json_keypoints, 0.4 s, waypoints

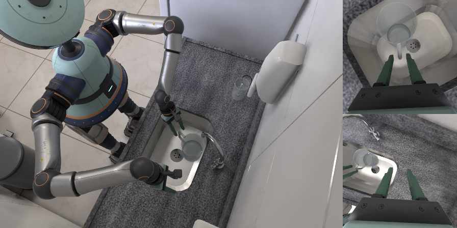R 567 -273 340, 36 10 -93, 26 -97 -1, 40. L 471 -3 134, 39 -18 -90, -42 -91 0, 36. Camera 657 -397 1282, -20 36 -91, 92 40 -4
{"right": {"points": [524.5, -284.9, 451.9, 559.5, -244.1, 340.6, 574.9, -301.7, 340.2]}, "left": {"points": [423.2, 18.5, 242.6, 459.0, -28.5, 134.5, 482.2, 22.0, 134.5]}}

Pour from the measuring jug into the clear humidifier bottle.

{"right": {"points": [524.4, -285.3, 451.6, 559.4, -244.3, 340.3, 575.3, -301.8, 340.2]}, "left": {"points": [438.3, 15.3, 179.4, 473.5, -32.2, 71.4, 497.2, 18.1, 71.2]}}
